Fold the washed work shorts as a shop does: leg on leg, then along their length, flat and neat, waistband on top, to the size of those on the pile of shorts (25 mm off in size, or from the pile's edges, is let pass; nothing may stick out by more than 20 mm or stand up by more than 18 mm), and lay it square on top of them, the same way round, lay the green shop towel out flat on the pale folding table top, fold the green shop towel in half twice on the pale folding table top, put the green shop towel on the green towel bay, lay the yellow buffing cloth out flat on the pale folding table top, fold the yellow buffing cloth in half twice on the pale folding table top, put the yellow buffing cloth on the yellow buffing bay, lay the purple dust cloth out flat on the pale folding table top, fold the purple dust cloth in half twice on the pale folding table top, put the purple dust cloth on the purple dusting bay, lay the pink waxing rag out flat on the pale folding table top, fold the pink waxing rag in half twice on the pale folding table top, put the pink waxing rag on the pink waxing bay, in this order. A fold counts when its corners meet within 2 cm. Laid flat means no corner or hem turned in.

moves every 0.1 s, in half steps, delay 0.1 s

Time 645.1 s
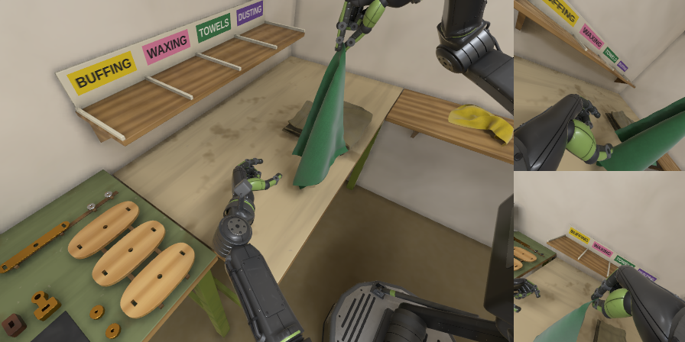C547 R544556388470595501422474556000t513542625i521550625m506545563r490543556l478542551e626565408 L506622360574522564565500424035t515488624i515419625m506457574r490460566l478461559e525618246

hold
hold
hold
hold
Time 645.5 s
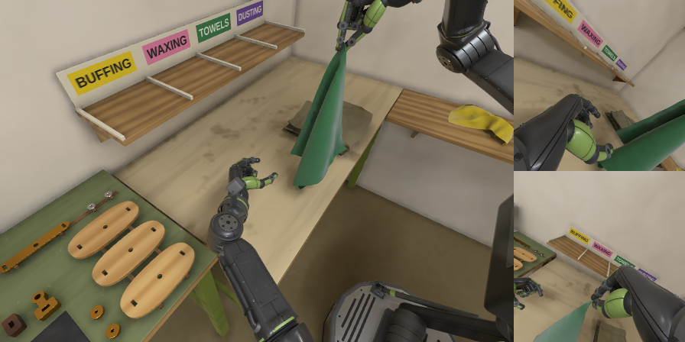C547 R545555388469595501422474556000t513542625i521550625m506545563r490543556l478542551e626565408 L504623362576522562563500423035t515488624i515419625m506457574r490460566l478461559e525618250

hold
hold
hold
hold
L502498499502500499500
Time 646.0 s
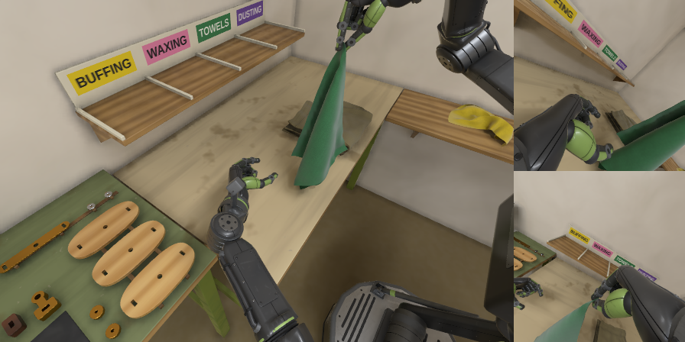C547 R544555388469595501422474556000t513542625i521550625m506545563r490543556l478542551e626565408 L504623362575522562563500423035t515488624i515419625m506457574r490460566l478461559e525618250

Le498496501
L502498499500500500500
L502496499
hold
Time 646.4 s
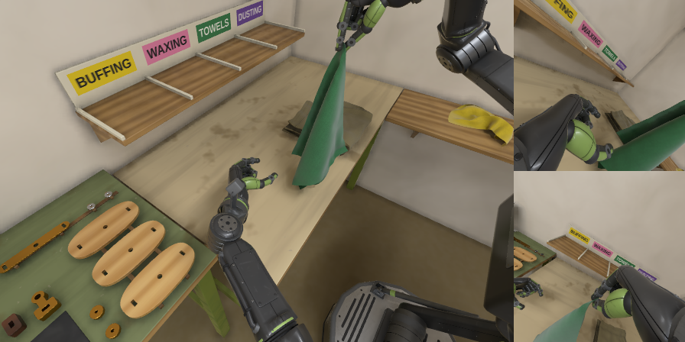C547 R544555388469595501422474556000t513542625i521550625m506545563r490543556l478542551e626565408 L504623362575521562563500423035t515488624i515419625m506457574r490460566l478461559e525617250

hold
hold
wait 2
L507500508500504500500t500495500i500505500
L513504521500510500500
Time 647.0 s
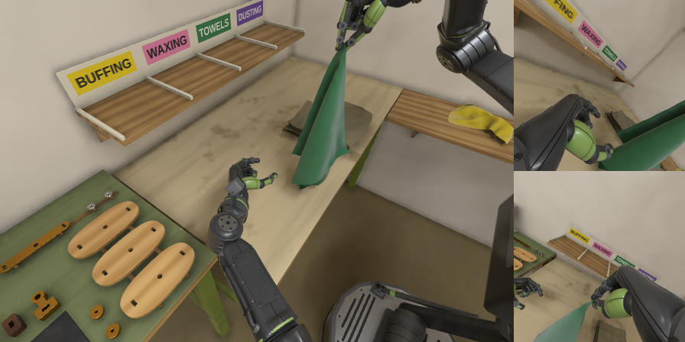C547 R544555388469595501422474556000t513542625i521550625m506545563r490543556l478542551e626565408 L504623362575521562563500423035t515488624i515419625m506457574r490460566l478461559e525617250

L523506536501516497500t500495500i500505500
L529508547501522497500t500496500i500504500
L533510551501524497500i501504500m500500499
L531512552501524497500i500502500m500499500
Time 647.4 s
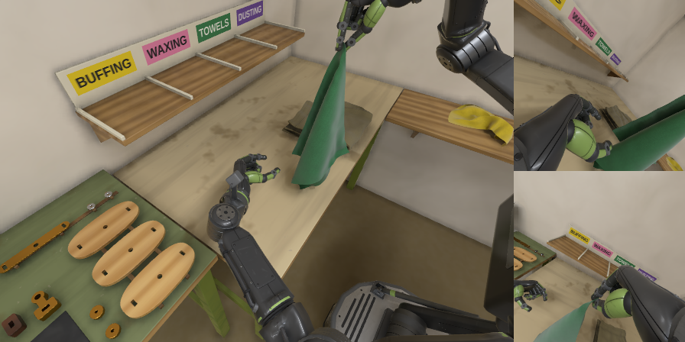C547 R544555388469595501422474556000t513542625i521550625m506545563r490543556l478542551e626565408 L508625368582520553554500416026t515482624i515425625m506457574r490460566l478461559e525618261

L531512552502524499500t500497500i501505500
L533510551502522499500t499500500i500499500m500500501
L528508543499518498500i500499500
L519504527500512500500t500501500
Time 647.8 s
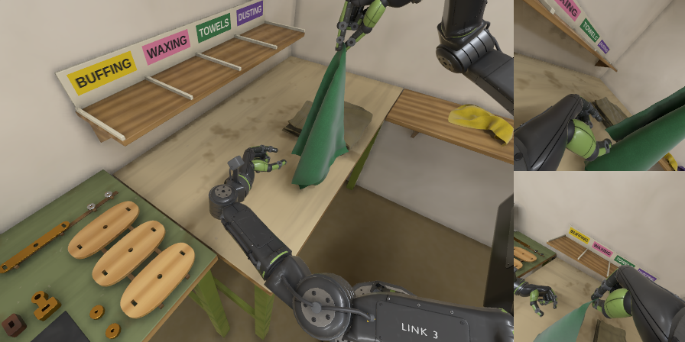C547 R544555388469595501422474556000t513542625i521550625m506545563r490543556l478542551e626565408 L515628379591517538538500408022t515479624i516428625m506456574r490460566l478461559e529616282

L513500510500506500500
hold
hold
hold
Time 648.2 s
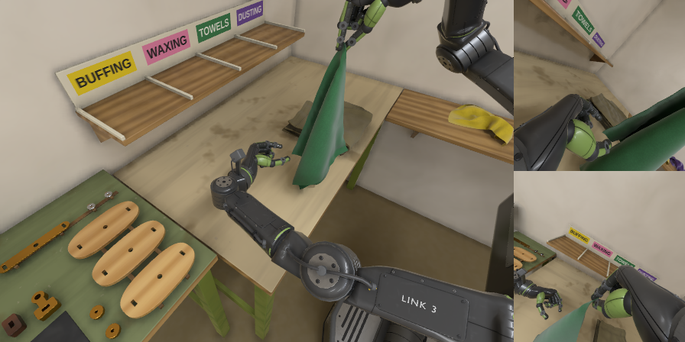C547 R545555388469595501422474556000t513542625i521550625m506545563r490543556l478542551e626565408 L517629383593517532533500406024t515480624i515426626m506457575r490460566l478461559e532612291

hold
hold
hold
L502496495
hold
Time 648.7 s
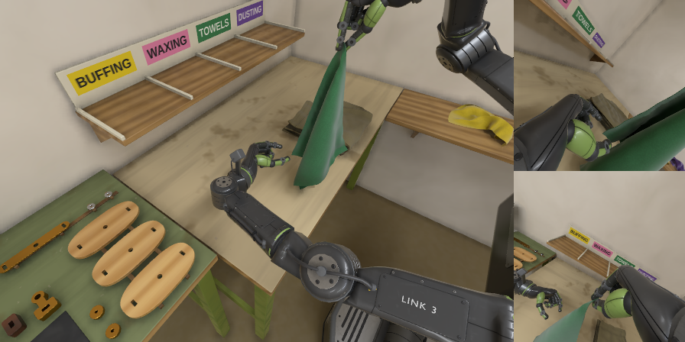C547 R545555388469595501422474556000t513542625i521550625m506545563r490543556l478542551e626565408 L517629383593517532533500406024t515480624i515426626m506457575r490460566l478461559e532612291

hold
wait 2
L510500503
L518502508
L529504512
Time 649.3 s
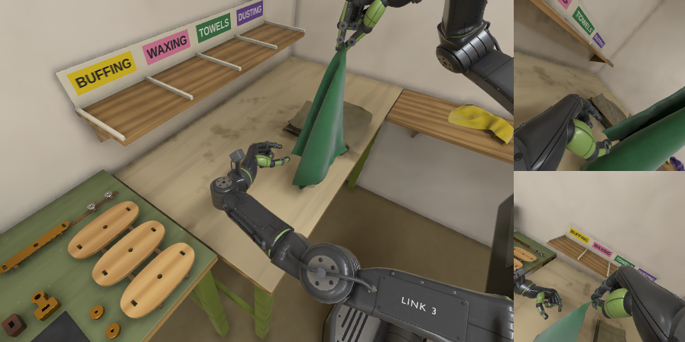C547 R545555388469595501422474556000t513542625i521550625m506545563r490543556l478542551e626565408 L518629383593517533533500406024t515480624i515426626m506457575r490460566l478461559e532613290

L532506515501500502500
L534506516
L536506516
L536506514e502510495
